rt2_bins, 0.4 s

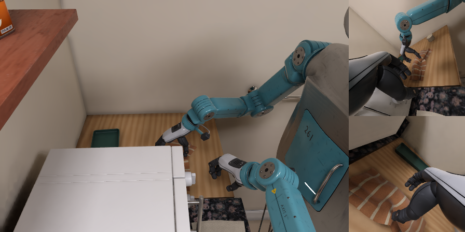R 451 -272 966, -1 0 -100, 99 -14 -1, 71, tips 15 4 124, 21 90 125, 4 89 126. L 333 -43 1068, 13 -22 -97, -49 84 -26, 35, tips 15 -21 124, 21 -72 125, 4 -71 125. Base. Camera 542 472 1704, -10 -79 -60, -99 13 0

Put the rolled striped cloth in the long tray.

0 129 127 124 128 127 124 68 128 128 128 128 128 128 128 128 128 128 128 128 128 128 128 161 128 128 128 128 128 128 128 128 128 128 128 128
